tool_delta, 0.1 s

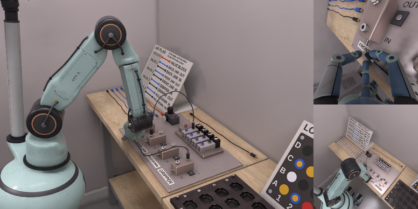R -131 733 1206, -24 65 72, 20 76 -62, 22, tips 0 -19 147, 17 9 147, -16 10 146. Camera 755, -1 44 90, 100 2 0

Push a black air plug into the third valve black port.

R502500502501498498499t500500500i500500500m499501500
